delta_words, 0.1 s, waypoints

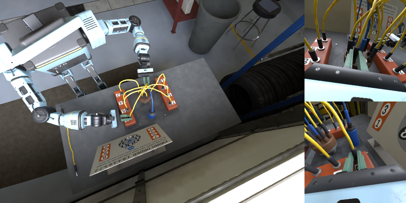R -103 974 227, 91 36 18, 20 0 -98, 13. L 15 932 452, 12 22 -97, -99 1 -12, 14. Base. Camera 1071, 5 94 34, 100 -6 0

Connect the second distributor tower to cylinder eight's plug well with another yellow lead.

R up 2 near 1 tipleft 1 close 13 L up 3 cw 1 tipleft 1 close 13 B500500500
